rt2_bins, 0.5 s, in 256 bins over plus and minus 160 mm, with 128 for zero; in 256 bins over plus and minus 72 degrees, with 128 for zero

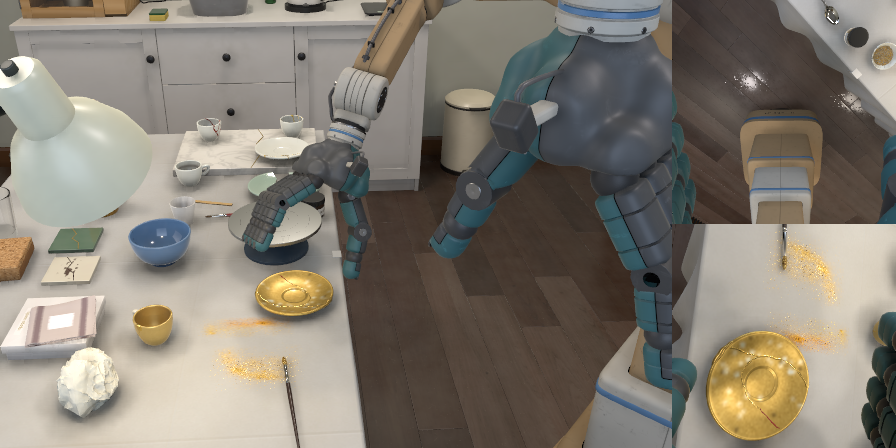R 408 -533 861, 57 5 -82, 69 -57 44, 144, tips 0 -86 180, 43 83 184, 14 83 184, -14 83 184, -43 83 184. L 658 -26 1154, -1 0 -100, 0 -100 0, 156, tips 0 97 180, 43 -93 183, 14 -93 183, -14 -93 183, -43 -93 183. Camera 1091 134 1433, -66 -58 -48, -66 75 0

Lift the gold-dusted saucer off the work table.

0 136 124 110 147 155 109 21 128 128 128 128 128 128 128 128 128 128 128 128 128 128 128 128 128 128 128 128 128 0 128 128 128 128 128 128 128 128 128 128 128 128 128 128 128
